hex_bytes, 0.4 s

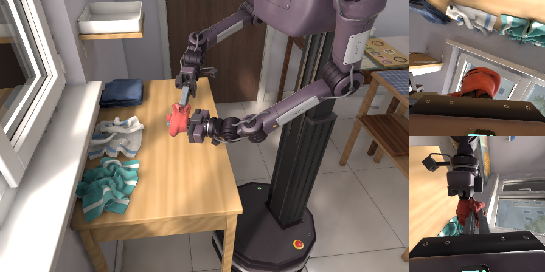R -69 570 861, -16 35 -92, -7 -94 -34, 8. L -107 622 825, -96 7 27, -24 25 -94, 5. Base. Camera 1577, 0 64 77, 100 0 0

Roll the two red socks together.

7F868F80D6AD8B87B5EDD800800800800800800EFF800800800
